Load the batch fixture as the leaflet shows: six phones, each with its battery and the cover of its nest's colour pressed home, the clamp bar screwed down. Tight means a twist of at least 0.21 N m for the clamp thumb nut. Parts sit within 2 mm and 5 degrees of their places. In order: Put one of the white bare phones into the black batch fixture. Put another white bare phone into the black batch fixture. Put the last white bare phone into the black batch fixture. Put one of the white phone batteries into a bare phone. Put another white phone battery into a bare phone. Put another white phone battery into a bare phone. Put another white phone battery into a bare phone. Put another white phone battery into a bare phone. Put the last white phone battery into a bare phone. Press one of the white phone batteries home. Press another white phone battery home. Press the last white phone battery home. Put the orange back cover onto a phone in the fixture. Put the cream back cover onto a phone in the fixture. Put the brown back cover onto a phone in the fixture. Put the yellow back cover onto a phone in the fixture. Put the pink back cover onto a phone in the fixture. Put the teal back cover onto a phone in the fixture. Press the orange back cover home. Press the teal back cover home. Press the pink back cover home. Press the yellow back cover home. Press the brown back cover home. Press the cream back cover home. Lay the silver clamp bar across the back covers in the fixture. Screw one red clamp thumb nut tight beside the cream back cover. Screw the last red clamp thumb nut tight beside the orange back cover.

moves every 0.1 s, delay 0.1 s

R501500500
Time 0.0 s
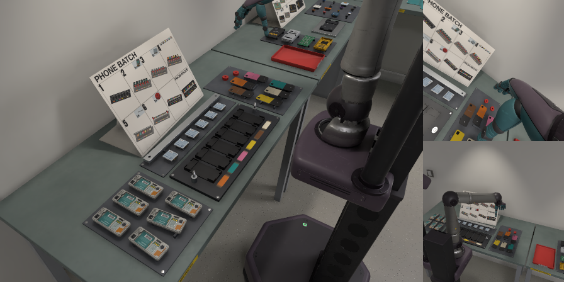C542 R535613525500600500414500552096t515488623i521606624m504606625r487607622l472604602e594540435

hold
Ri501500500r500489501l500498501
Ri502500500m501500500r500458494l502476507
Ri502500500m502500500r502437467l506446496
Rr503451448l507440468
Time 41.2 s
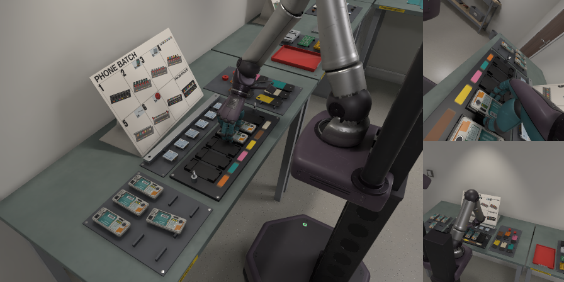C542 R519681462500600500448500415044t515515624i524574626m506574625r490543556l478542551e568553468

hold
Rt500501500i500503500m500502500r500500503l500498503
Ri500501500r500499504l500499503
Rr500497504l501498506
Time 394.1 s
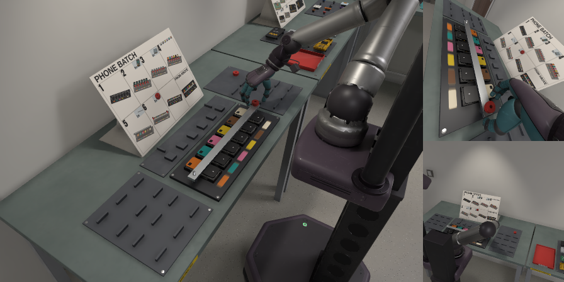C542 R542672501500600501406500465050t515514624i523579626m506580625r490540566l479539560e636572487

R500500499499454500500
R500500499499454500500
R500500499500454499500
R499499499500454499500
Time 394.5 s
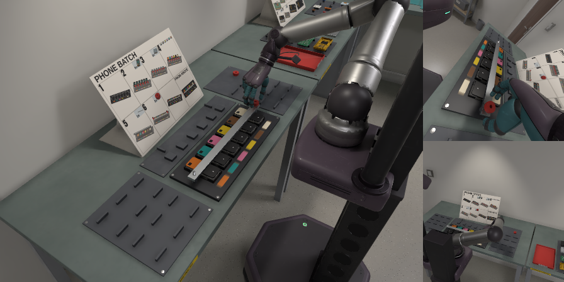C542 R542672501499600500436499423050t515514624i523579626m506580625r490540566l479539560e633584498

R499499499500454499500
R499499499500455500500
R500499499500455500500
R500500499500455500500
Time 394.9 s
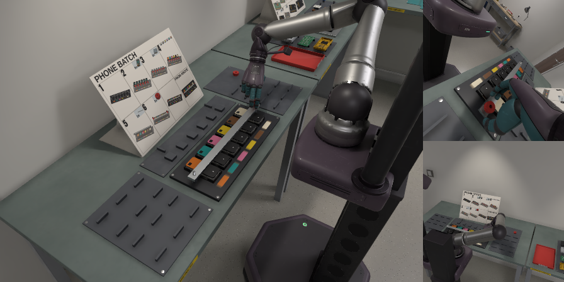C542 R542672501499600500483500401050t515514624i523579626m506580625r490540566l479539560e623590507

R500500499501454499500
R500500499501454499500
R500499498501454499500e466506509
R501499498500454499500
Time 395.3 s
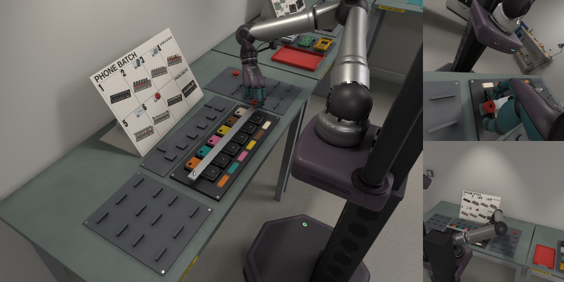C542 R542672501499600500535500406050t515514624i523579626m506580625r490540566l479539560e611592511

R501500498500454499500t500501500i500499500m500499500
R501501498500457500500t500505500i500495500m500495500
R500501499500462500500
R500501499500470500500t500505500i500496500m500495500
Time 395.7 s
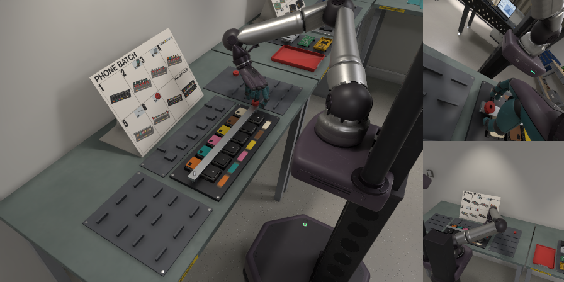C542 R542672500500600499577500436047t515515624i523578626m506578625r490540566l479539560e602594513

R501501499501477500500t500504500m500498500e490502501
R501501499501485500500t501511499i500494499m500495499r500500498l500500498
Rt500502500i500497500m500498500r500500499l500500499
Rt500498500i500501500m500501500r500500501l500500501
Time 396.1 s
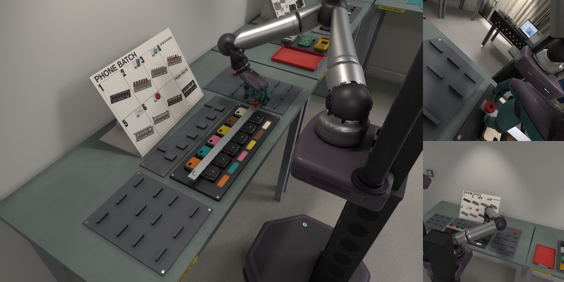C542 R542672500500600499592500462035t515523624i523573625m506573625r490540566l479539559e598594513

R501500499500499500500r500500501l500500501
hold
hold
hold
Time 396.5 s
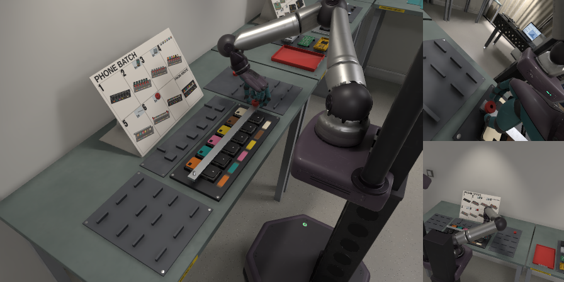C542 R542673500500600499593500464037t515521624i523573625m506574625r490540566l479539560e598594513

hold
Rt500505500i500495500m500496500
hold
R500499499i500495500m500496500
Rt500503500i500495500m500496500
Rt500503500i500495500m500496500
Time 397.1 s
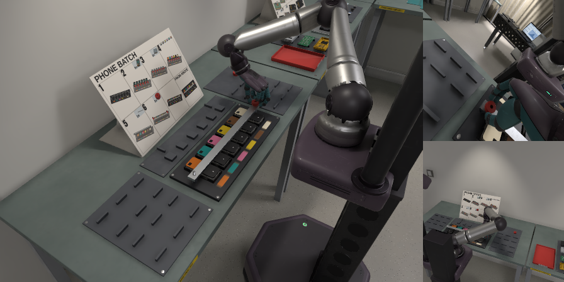C542 R542673500500600499593500464028t515526624i523568625m506569625r490540566l479539560e598594513

Ri500495500m500496500
Rt500498500i500499500m500496500
Rm500496500
Rm500495500
Rt500507499i500495499m500498499
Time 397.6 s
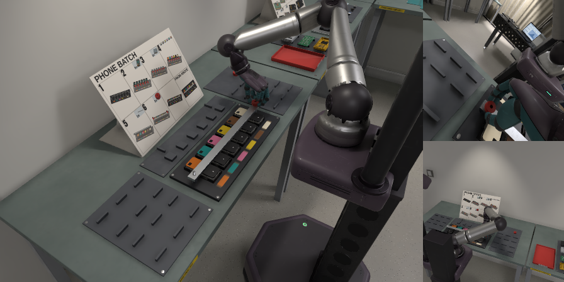C542 R542672500500600499593500464024t515525624i524565626m506564625r490540566l479539560e598594513

Rt501519495i499489497m500493496r500500498l500500498
Rt503529490i498485495m500488494r500500497
Rt502520494i498489496m500490496r500500497l501500497
Rm500491496r500500497
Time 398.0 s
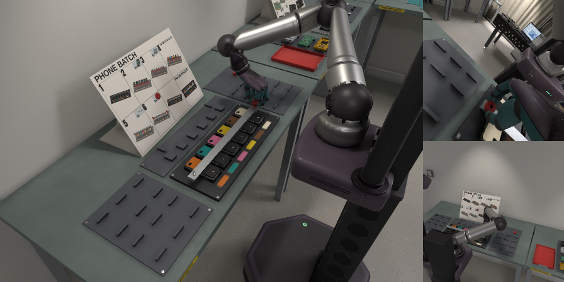C542 R542673500500600499593500464019t515529624i524563625m506563625r490540564l479539558e598594514

Rr500500497l501501498
R501499500500502500500r500500497l500500498
R501499500500506500500
R501499500500512500500r500501497l500500498
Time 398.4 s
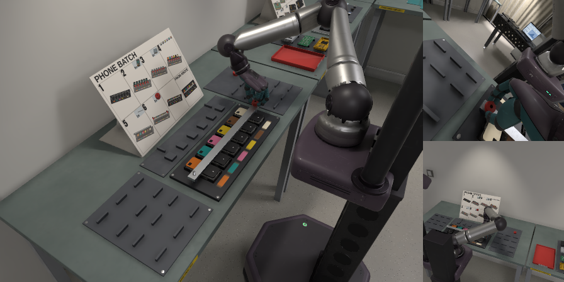C542 R542673500500600499593500463019t515528624i524563625m506563625r490540560l479540555e598594513

R500499500500518500500
R500499499500523500500r500501498l500501498
R500499499500528500500
R500499498500530500500t504521493i498489496m499490496r500501498l500501498e515502500
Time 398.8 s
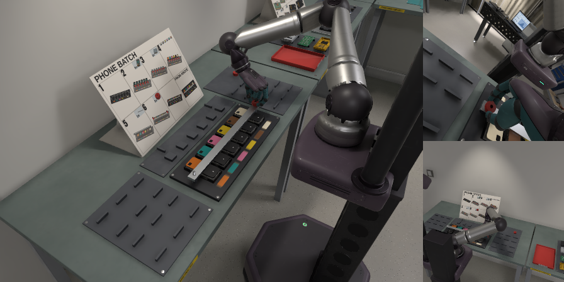C542 R542673500500600499584500445019t514528624i524563625m507563625r490541558l479540553e599594513

R500499498500532500500t504519494i498489497m499491496
R501500499500532500500r500501499l500501499
R501500499500532500500m500492497r500502499
R501500499500532500500
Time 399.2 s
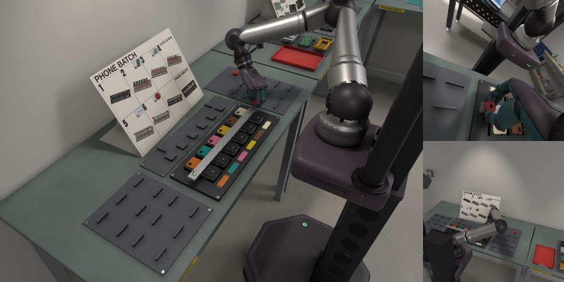C542 R542673500500600500559500419019t516528624i524563625m506562624r490542556l478541551e605594513

R501500499500533500500t502521493i498488496m500491497
R501500499500533500500
R502500499500533501500t503524491i498487495m500490495e527498493
R502500499500532501500t503527490i498486495m499488495
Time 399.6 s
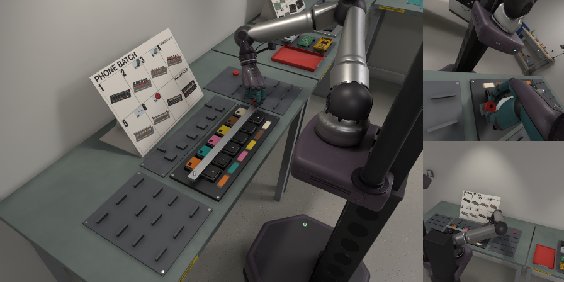C542 R542673500500600500526500403019t515528624i524563625m506562625r490543555l478542551e612593511

R501500499500532501500t504528489i498485494
R501500499500532500500i497486495
R501500499500532500500t505528489
R501500499500532500500
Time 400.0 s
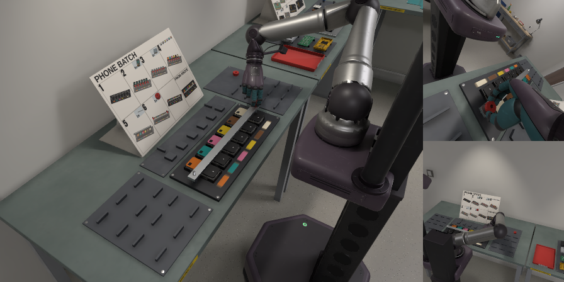C542 R542673500500600500489500401018t514529624i524562625m505562625r490543555l478542551e620591508

R500499499500532501500
R500499499500532501500
R500500498500532501500
R500500499500532500500
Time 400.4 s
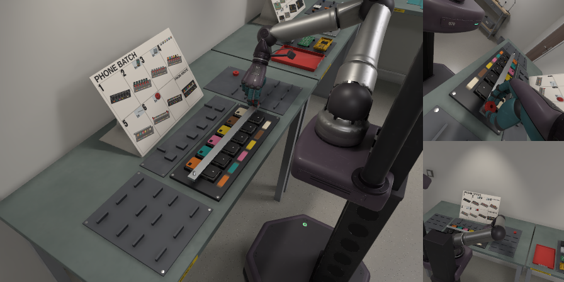C542 R542673500499600500455500411018t515529624i523563625m505562625r490543555l478542551e628587504

R500499499500533500500t503520494i499488496m501492497
R501499499500533500500t503522492m501491496
R501500498500533500500t503520494i498489496m501492497e515482477
R501500498500532500500t503522492i497488496m500491496
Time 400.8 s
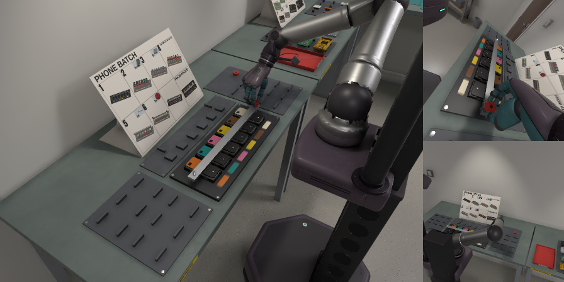C542 R542673500500600500425500434019t515529624i525563625m506563625r490543555l478542551e634582497

R501500498501532500500t504525491i497486495m500489495
R501500498501532500500t505528489i497485494m499487494
R501500498501532500500
R500500498500532500500
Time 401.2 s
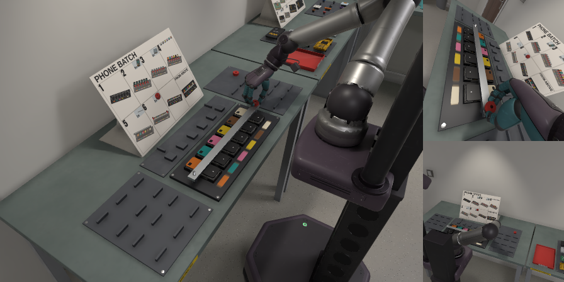C542 R542673500500600500406500465019t515529624i523563625m506562625r490543555l478542551e636574489

R500499499500532500500m500488495
R500499499500532500500
R501500499501532500500
R500500499501532500500
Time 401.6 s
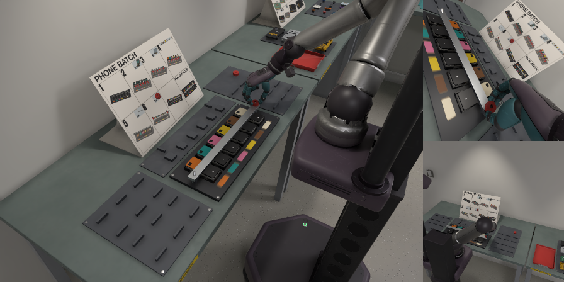C542 R542673500500600500400500501019t516529624i523563625m505562625r490543555l478542551e633564481

R500499499501532500500
R500499499500532500500
R500500499500532500500
R500500498500532500500
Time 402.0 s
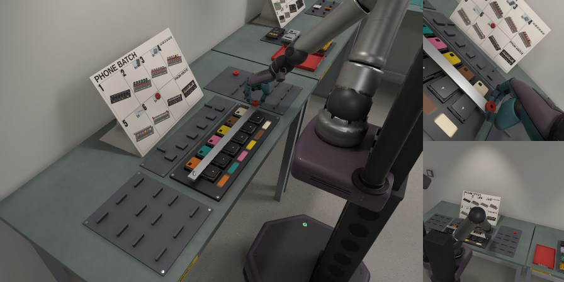C542 R542673500500600500407500537019t516529624i523563625m505562625r490543555l478542551e621554472

R500500498500532500500
R500499498500532500500t503527489
R499499499501532500500e447485467
R499498499501532499500e454489471
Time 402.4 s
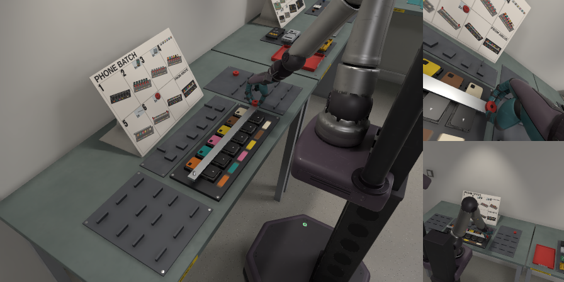C542 R542673500500600500427500568018t515529623i523563625m505562625r490543555l478542551e604546462

R499499500501532499500
R499499500500532499500
R499499500500532500500
R500498500500532500500
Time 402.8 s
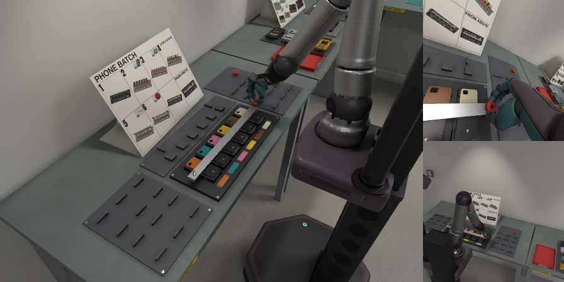C542 R542673500500600501456500590019t515529623i523563625m505562625r490543555l478542551e591543455

R500498499500533500500
R500498499500533499500
R500499499500532499500
R500499499499532499500
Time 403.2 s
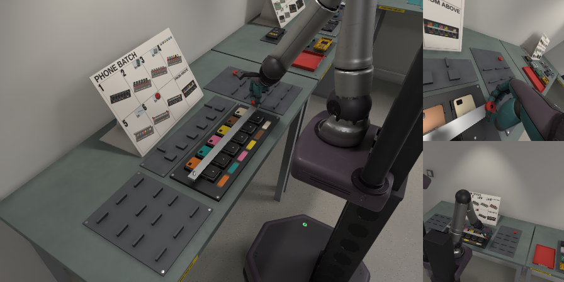C542 R542673500500600501492499600018t515529623i523563625m505562625r490543555l478542551e585543454

R500499499499532500500t502524492i499486496m501490496
R500499499499532500500t502520494i499488497m501492497
R500499499500532500500t502520493i498488496
R500499499500532500500t503524491i497487495m500490495
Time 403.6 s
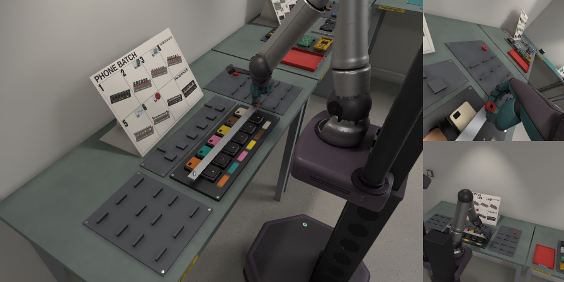C542 R542673500500600500528500596019t514529624i524563625m506563625r490543555l478542551e580545458

R500500499500532500500t504527490i497485495m499488495
R501499499500532500500t504524491i498487495m499489495
R501500499500532500500t505526490i497485494m499488494
R501500499499532500500t504523492i497486495m500489495
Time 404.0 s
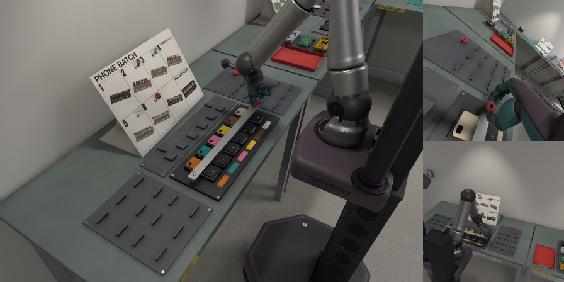C542 R542673500500600500561500579018t514529623i524563625m505563625r490543555l478542551e575548462

R501500499499532500500t503518494i498489496m500492497
R501500499499532500500
R501500500500532500500t503520493i498488496m500491497
R501500500500531500500t503519494m500492497
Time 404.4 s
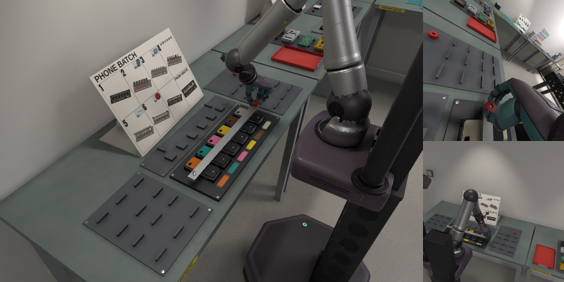C542 R542673500500600500585500552019t515529623i524563625m505563625r490543555l478542551e571551467

R501500500500528500500
R501500500500523500500
R501500500500518500500
R501500499500512500500
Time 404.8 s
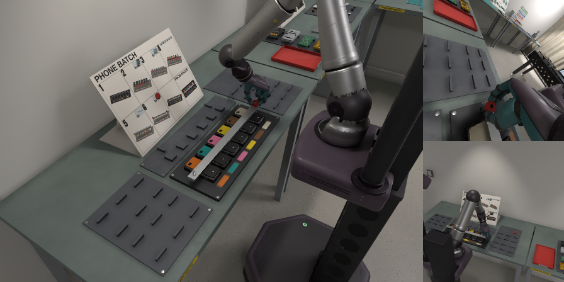C542 R542673500501600500597500524019t515529624i524563625m505563625r490543555l478542551e568554471

hold
hold
hold
Rt502522492i498487495m500491496
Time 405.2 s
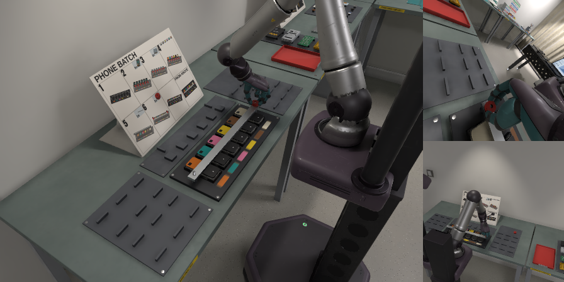C542 R542673500501600500599499516019t516529624i524563625m505563625r490543555l478542551e568554472

Rt502525491i498485495m500490496
Rt503528489i497484494m500488495
Rt502524491i497486495m500490496
Rt502520493i497488496m501492497
Rt502523492i498486496m500491497
Rt502518494i498489496m500493497
Rt500505499i499497499m500498499
Rt500499500i500501500m500501500
Rt500497500i500503500m500503500
Rt500495500i500505500m499506500
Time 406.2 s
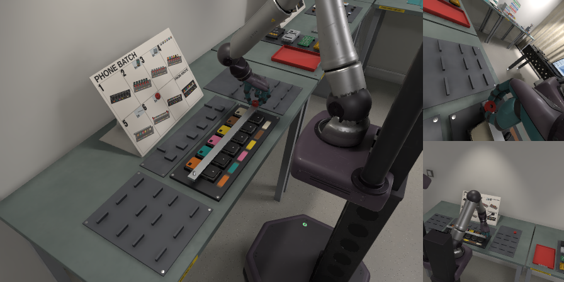C542 R542673500501600500599499516022t516527624i524565625m506564625r490543555l478542551e568554472

Rt500485500i500516500m500516500r500499502l500499501
Rt500488500i500514500r500498506l501498505
Ri500508500m501508500r500498504l500499504
Rt499498500r500498506l500499503
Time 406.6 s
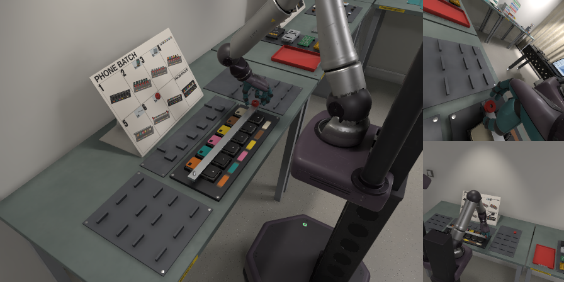C542 R542673500501600500599500516049t516515624i524579625m506579625r490542559l478540554e568555472

Rr500499505l501498503
hold
Rl501499502
Rr500500501
R501499500l500501501
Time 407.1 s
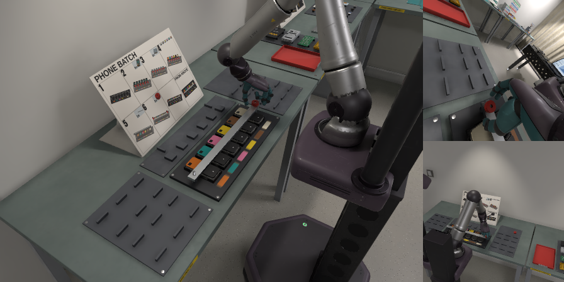C542 R542673500501600500599500516051t515514624i524579625m506579625r490540565l479538558e568554472

hold
Rl500501501
hold
R501499500500498500500l500500501
R501499500500493500500
R501498500500485500500
R500498499500478500500
